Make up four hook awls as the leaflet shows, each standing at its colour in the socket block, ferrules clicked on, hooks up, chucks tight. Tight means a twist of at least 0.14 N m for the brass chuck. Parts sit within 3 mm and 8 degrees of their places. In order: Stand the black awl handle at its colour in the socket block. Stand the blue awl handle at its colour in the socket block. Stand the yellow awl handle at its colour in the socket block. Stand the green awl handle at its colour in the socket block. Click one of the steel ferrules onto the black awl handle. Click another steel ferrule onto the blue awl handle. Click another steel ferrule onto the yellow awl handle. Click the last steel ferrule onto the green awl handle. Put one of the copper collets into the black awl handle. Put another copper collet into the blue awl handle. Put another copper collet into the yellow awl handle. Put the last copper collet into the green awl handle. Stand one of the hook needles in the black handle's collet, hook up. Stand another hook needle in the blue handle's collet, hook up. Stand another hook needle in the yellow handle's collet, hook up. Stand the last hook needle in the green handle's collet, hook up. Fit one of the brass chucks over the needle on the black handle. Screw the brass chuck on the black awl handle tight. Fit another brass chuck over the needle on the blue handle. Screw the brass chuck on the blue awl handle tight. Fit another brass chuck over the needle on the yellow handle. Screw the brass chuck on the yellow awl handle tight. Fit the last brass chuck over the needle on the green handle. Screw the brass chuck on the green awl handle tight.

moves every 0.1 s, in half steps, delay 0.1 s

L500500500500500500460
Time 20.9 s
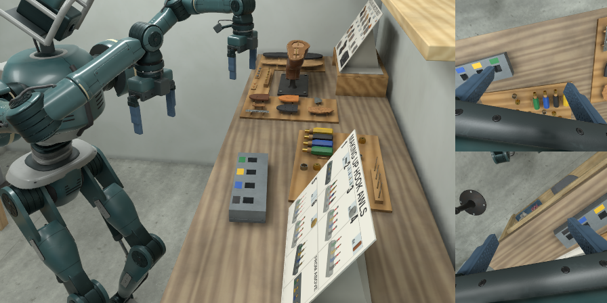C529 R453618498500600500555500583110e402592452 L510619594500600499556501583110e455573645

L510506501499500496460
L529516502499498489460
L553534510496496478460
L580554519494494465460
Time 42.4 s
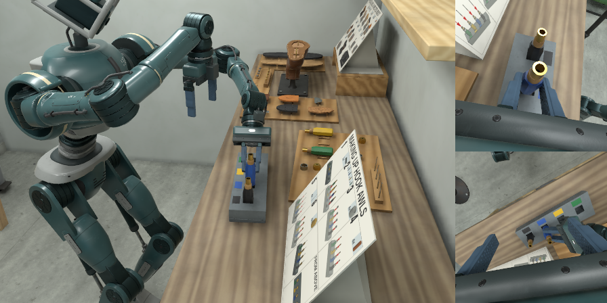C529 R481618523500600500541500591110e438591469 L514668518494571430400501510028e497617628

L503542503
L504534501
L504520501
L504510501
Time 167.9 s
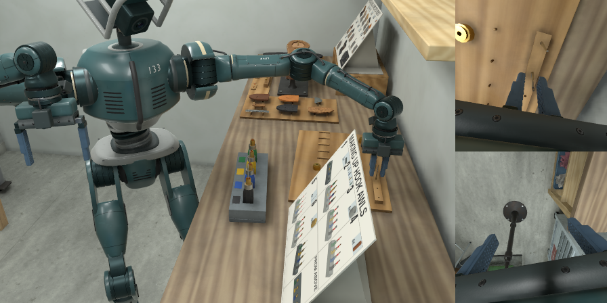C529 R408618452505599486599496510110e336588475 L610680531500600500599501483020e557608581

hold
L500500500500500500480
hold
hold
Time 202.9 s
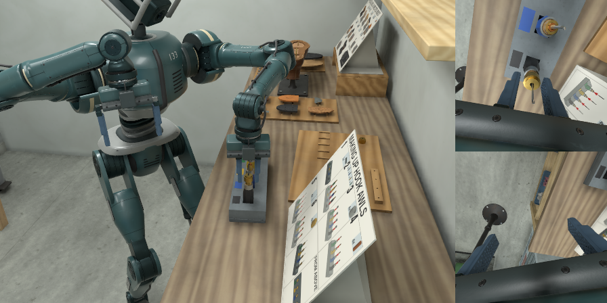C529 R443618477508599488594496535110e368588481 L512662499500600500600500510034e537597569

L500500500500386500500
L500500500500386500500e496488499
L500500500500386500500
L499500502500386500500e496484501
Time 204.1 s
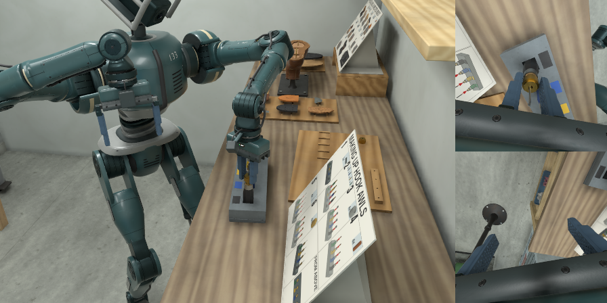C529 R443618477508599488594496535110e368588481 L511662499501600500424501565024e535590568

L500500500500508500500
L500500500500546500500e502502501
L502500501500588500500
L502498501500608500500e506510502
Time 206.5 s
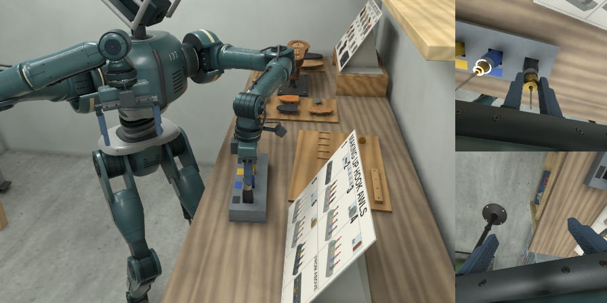C529 R443618477508599488594496535110e368588481 L512662499500600501481501402023e538602569

L500498500500614500500
L499500502500614500500e501500502
L499500502500616500500
L499500502500614500500
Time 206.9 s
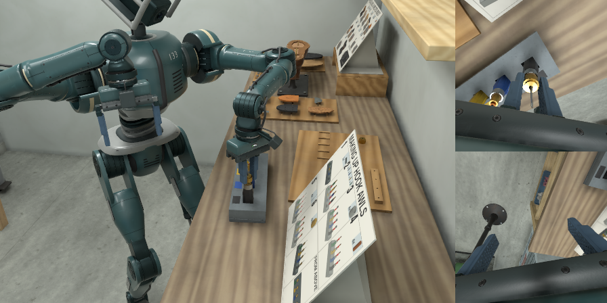C529 R443618477508599488594496535110e368588481 L511662499501600500415501447023e538603569

L498500499500606500500
L498500499500568500500
hold
L500500500500504500500
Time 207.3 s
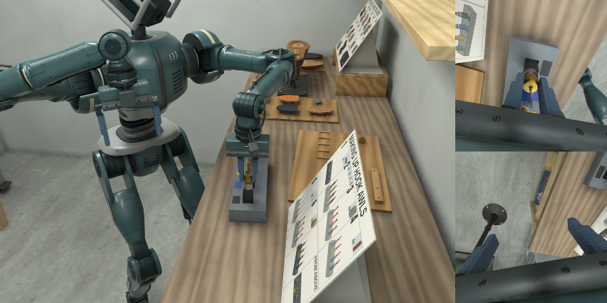C529 R443618477508599488594496535110e368588481 L511662499501600500401501514023e539604569

hold
L500500500500500500515
L500500500500500500511
hold
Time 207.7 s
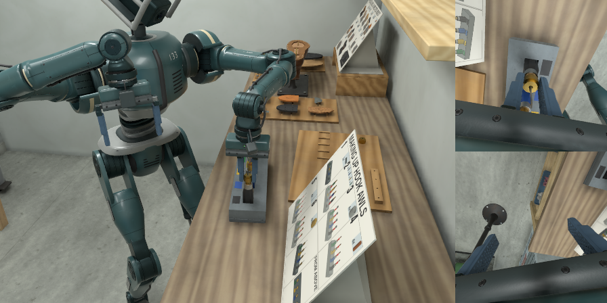C529 R443618477508599488594496535110e368588481 L511662499501600500401501516027e539604569

hold
L500500500500492500500
L500500500500454500500e499488502
L500500500500414500500
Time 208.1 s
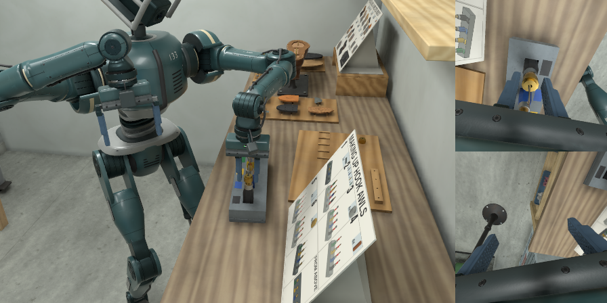C529 R443618477508599488594496535110e368588481 L511662499501600500401501511034e539604569

L500498500500392500500
L501500498500388500500
L502500499500384500500e498490499
L500500500500386500500
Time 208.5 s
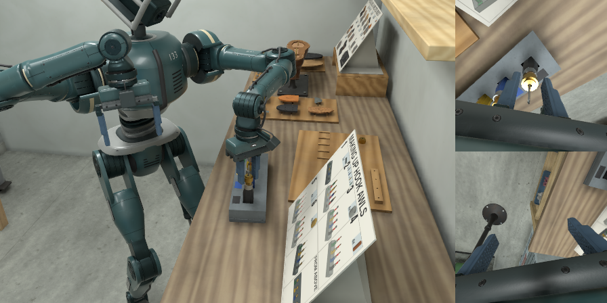C529 R443618477508599488594496535110e368588481 L511662499501600501421501439034e538603569

L500498500500386500500
L499500502500386500500e499492502
L500500500500386500500
L500500500500386500500
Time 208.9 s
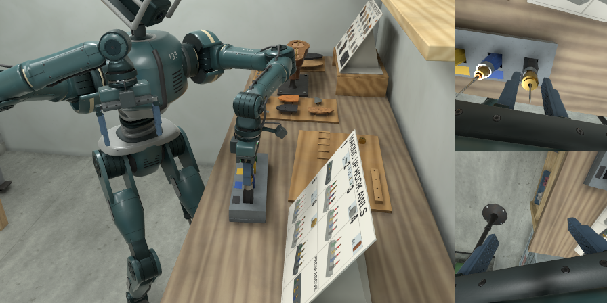C529 R443618477508599488594496535110e368588481 L512662499500600501492501400034e538601569

L500500500500386500500e499490502
L500502500500386500500
L498500499500386500500
L500502500500386500500e498494499
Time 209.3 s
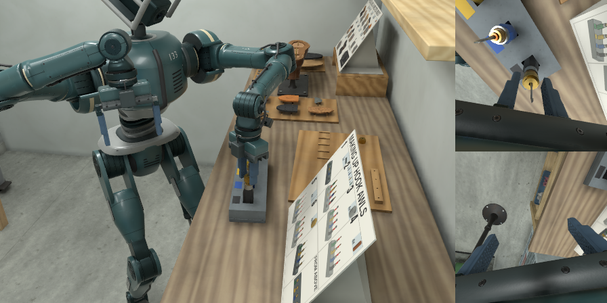C529 R443618477508599488594496535110e368588481 L511662499500600500567500426034e538599569

L502500501500388500500
L500500500500386500500
L500500500500386500500e496486499
L500500500500386500500
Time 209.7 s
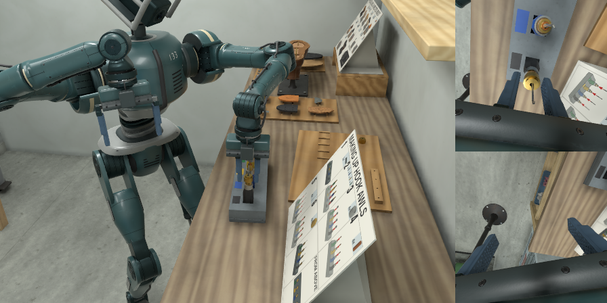C529 R443618477508599488594496535110e368588481 L512662499500600500600500499034e538599569

L500498500500386500500
L500500500500386500500e498490501
L501500498500388500500
L501498498498386499500
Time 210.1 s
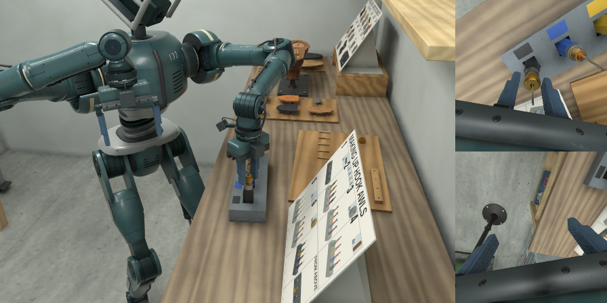C529 R443618477508599488594496535110e368588481 L512662499500600500569500572034e537596569

L499500502500386500500e498486501
L501502502500386500500
L500500500500386500500e496484501
L500498500500386500500
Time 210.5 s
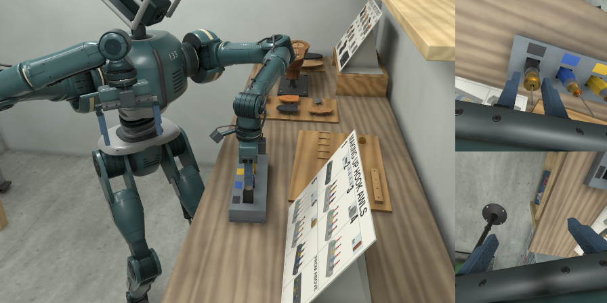C529 R443618477508599488594496535110e368588481 L512662499500600500494500600034e536593569

L500498500500386500500e494482500
L500500500500394500478
L500500500498432499500
L500500500500474500500
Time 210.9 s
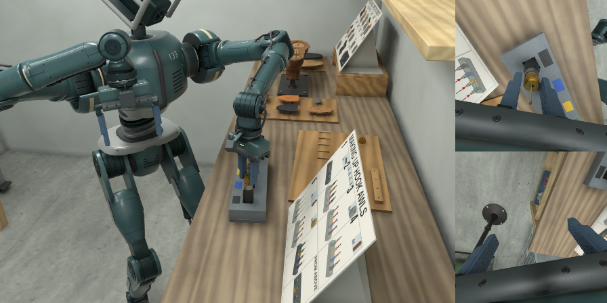C529 R443618477508599488594496535110e368588481 L511661499501600500426500567025e535590568

hold
L500500500500508500500
L500500500500546500500
L500500500500586500500e504510501
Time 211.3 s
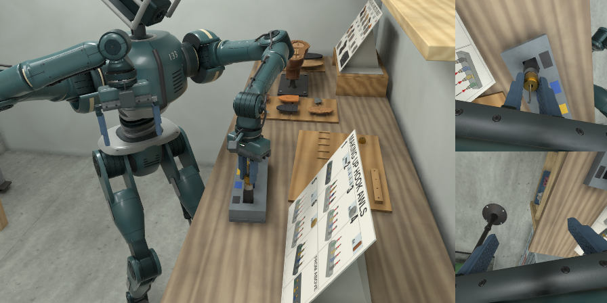C529 R443618477508599488594496535110e368588481 L511661499501600500426501568022e535590568

L502500501500608500500
L500500500500614500500
L501500498500614500500e504510501
L501500498498614499500
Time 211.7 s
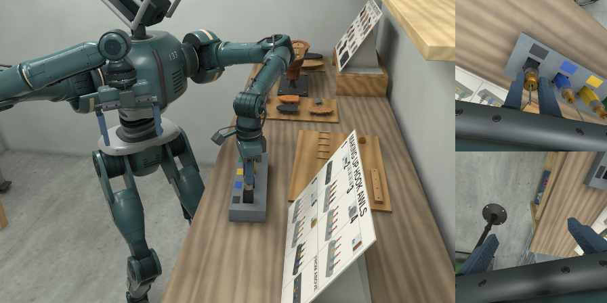C529 R443618477508599488594496535110e368588481 L511661499500600500494500600022e536593569

L502500499498614499500
L502500499498614499500e504510501
L503500497498614499500
L501500496499614498500
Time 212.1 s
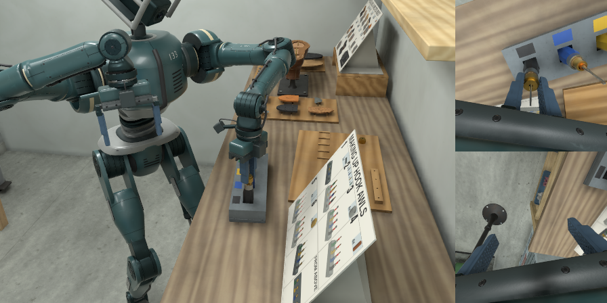C529 R443618477508599488594496535110e368588481 L512662499499600500569501572022e537596569

L501500498498614499500e502508501
L501500498498614499500
L501500498498614499500
L499500498498614499500e502506501
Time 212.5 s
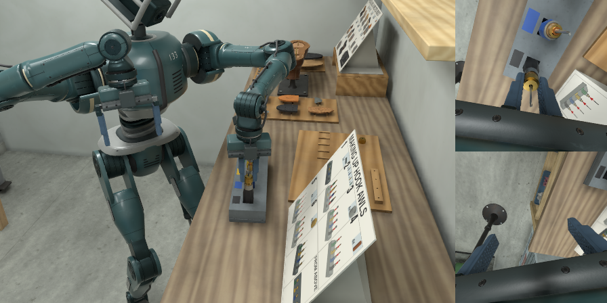C529 R443618477508599488594496535110e368588481 L512662499499600500600501498022e538598569

L501500498498614499500
L499500498498614499500
L501502498498614499500e502508501
L501502498498614499500
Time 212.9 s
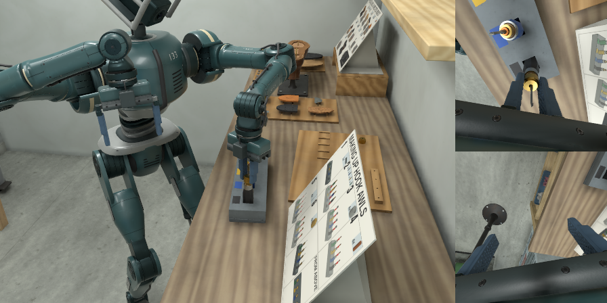C529 R443618477508599488594496535110e368588481 L512662499499600501567501426022e538600569

L501502498498614499500
L501502498498614499500e502506501
L501500496498614499500
L501500496498614499500
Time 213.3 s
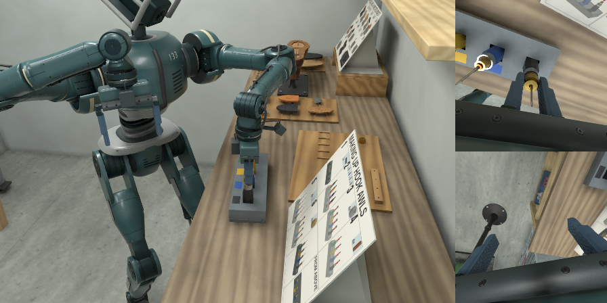C529 R443618477508599488594496535110e368588481 L512662499499600501491501400022e538601569

L499500496498614499500e500504500
L499502496498614499500
L499502496498614499500
L501500498498614501500e502502501
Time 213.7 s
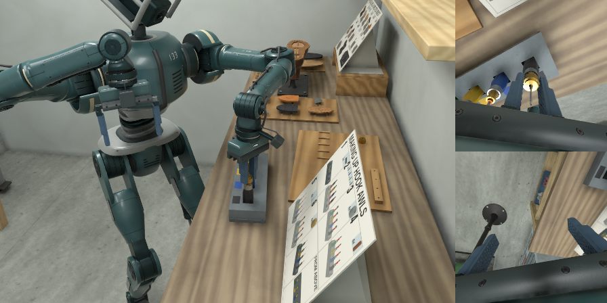C529 R443618477508599488594496535110e368588481 L512662499500600501421501439022e538603569

L501500498498614501500
L500500500498606499500
L500500500498568499500
L500500500498528499500
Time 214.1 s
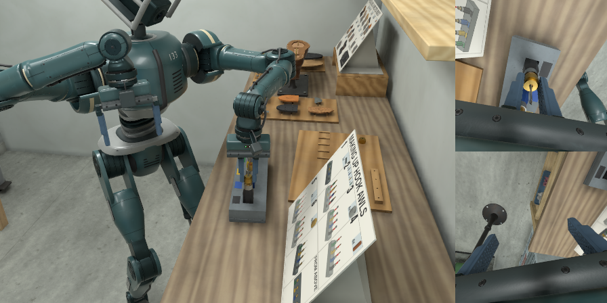C529 R443618477508599488594496535110e368588481 L511662499501600500401501511022e538604569

hold
L501500498
L501500498500498500515
L501500498500498500512
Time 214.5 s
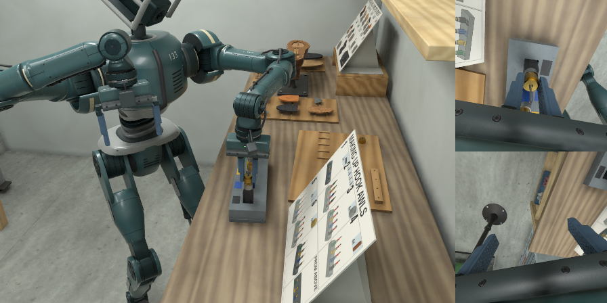C529 R443618477508599488594496535110e368588481 L511662499500600500401500517022e539604569

hold
hold
L500500500500496500500
L501500502500458500500
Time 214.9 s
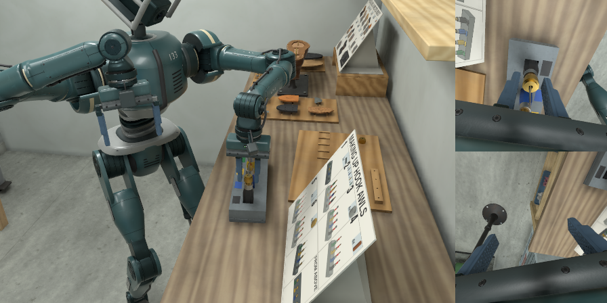C529 R443618477508599488594496535110e368588481 L511662499500600500401500516034e538604569

L501500502500412500500e501494502
L501500502500388500500
L500500500500382500500e498486499
L500500500500382500500
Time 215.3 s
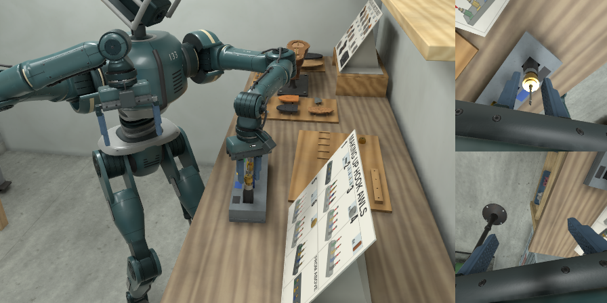C529 R443618477508599488594496535110e368588481 L512662499500600500410500456034e539604569

L500498500500382500500
L500500500500382500500
L502500501500380500500e499494498
L500500500500380500500
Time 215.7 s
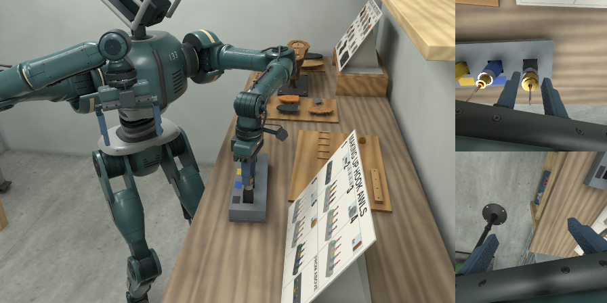C529 R443618477508599488594496535110e368588481 L512662499500600500475500403034e539602569

L500500500500382500500e497488497
L498502499500384500500
L500500500500382500500
L498500501500382500500e498492499
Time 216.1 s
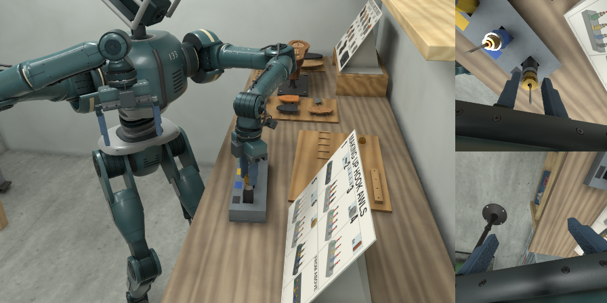C529 R443618477508599488594496535110e368588481 L512662499500600500556500417034e538600569

L499498502500382500500
L500498500499382502500e497488497
L502502501499382502500
L501502498500380500500e496490499
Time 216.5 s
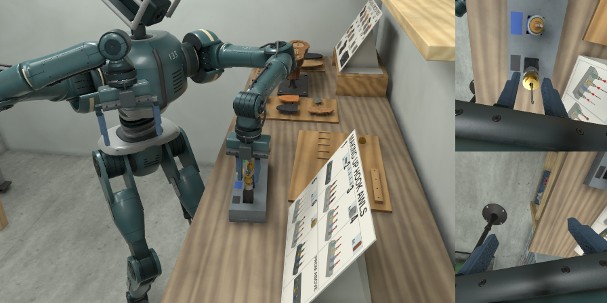C529 R443618477508599488594496535110e368588481 L512662499500600500599500488034e538599569

L500500500500382500500
L500498500500382500500e496486499
L502500501500386500478
L500500500500424500500
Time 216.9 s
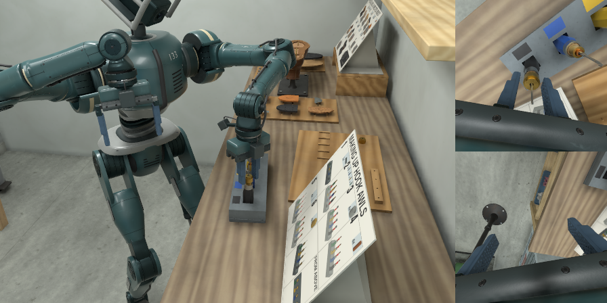C529 R443618477508599488594496535110e368588481 L512662499500600500574500567034e537596569

L500500500
hold
L500500500499506502500
L500500500500540500500e500500500
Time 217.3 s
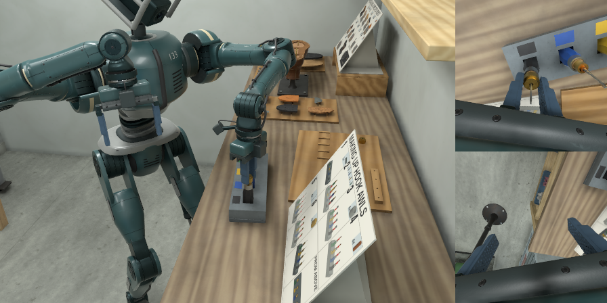C529 R443618477508599488594496535110e368588481 L512662499500600499557500582024e537596569

L501500498500582500500
L501500498500604500500
L500500500500610500500e502508501
L500500500500612500500
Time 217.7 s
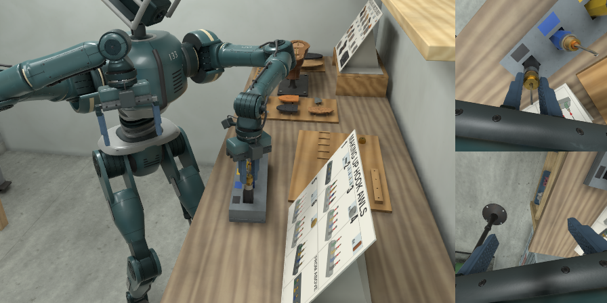C529 R443618477508599488594496535110e368588481 L512662499499600500593501538024e537597569

L500500500500612500500
L500500500500610500500e502506501
L500500500500610500500
L500500500501612498500
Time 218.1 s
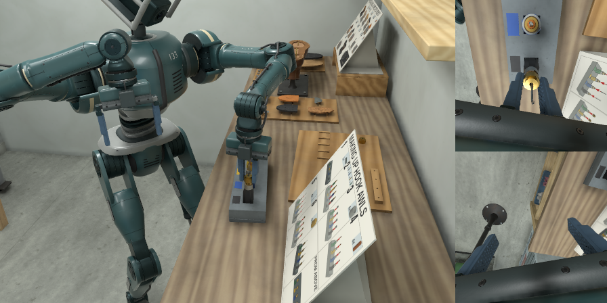C529 R443618477508599488594496535110e368588481 L512662499499600500591501460024e538599569

L502500501499610498500e502506501
L502500501498590499500
L502500499500568500500
L502500499500554500500
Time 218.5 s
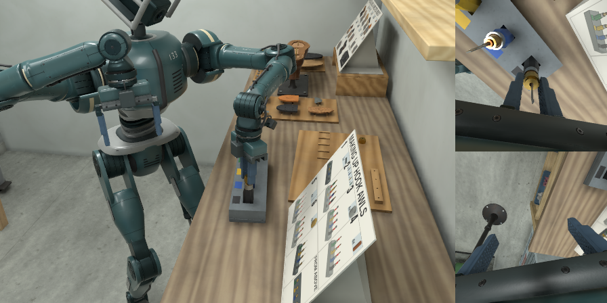C529 R443618477508599488594496535110e368588481 L512662499499600500543501410024e538601569

L500500500499552498500
L500500500498552499500e500496500
L498500499500552500500
L498500499500552500500
